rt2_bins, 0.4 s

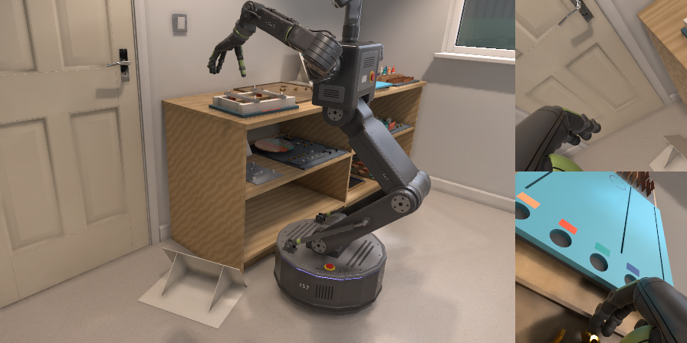R 356 -672 848, 0 0 -100, -31 -95 0, 31, tips 15 24 124, 24 70 126, 6 70 126, -10 40 66, -21 39 60. L 282 431 1058, 0 0 -100, -100 0 0, 96, tips 15 12 123, 21 -106 124, 4 -106 125, -13 -107 122, -28 -104 102. Base. Camera -586 1580 1254, 50 -78 -37, -83 -55 3

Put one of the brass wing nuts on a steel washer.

0 129 130 122 128 128 128 174 128 128 128 128 128 128 128 128 128 128 128 128 128 128 128 128 128 128 128 128 128 0 128 128 128 128 128 128 128 128 128 128 128 128 128 128 128 128 128 128
